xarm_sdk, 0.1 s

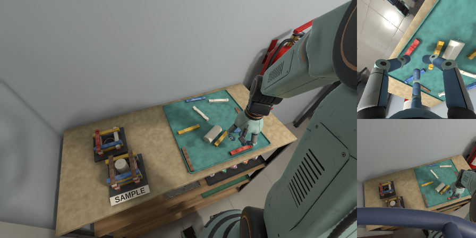R 272 -173 989, 0 0 -100, 99 12 0, 31, tips 0 -24 147, 20 12 146, -20 12 146. Base. Head -22 51. Camera 42 182 1533, 59 -23 -77, -37 -93 0
arm.set_servo_cartesian([271.8, -173.5, 989.1, 179.7, -0.1, 97.2])
arm.set_gripper_position(183)
arm.move_thumb(0.0, -23.7, 147.0)
arm.move_index(19.8, 11.6, 146.2)
arm.move_middle(-20.0, 12.0, 146.4)
base.move(0.0, 0.0, 0.0)
head.move(-21.7, 50.8)

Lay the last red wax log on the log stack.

arm.set_servo_cartesian([263.2, -194.9, 956.1, 180.0, 0.3, 91.7])
arm.set_gripper_position(181)
arm.move_thumb(0.0, -24.2, 146.5)
arm.move_index(19.2, 11.9, 145.6)
arm.move_middle(-20.1, 12.0, 146.3)
base.move(-0.2, 0.1, 0.0)
head.move(-21.6, 50.7)
